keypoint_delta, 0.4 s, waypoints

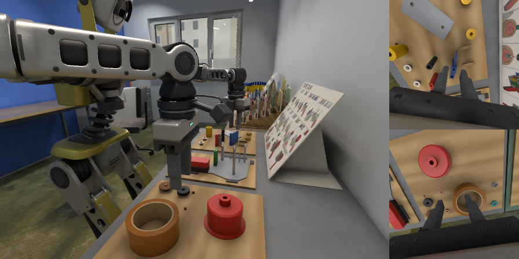R -31 200 341, 0 100 0, -29 0 -96, 44. L 167 240 810, 0 100 -1, 71 0 -70, 25. Base. Camera 323, -1 30 95, 100 2 0

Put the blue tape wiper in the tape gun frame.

R500500500 L500541498502501502502501502 B500500500
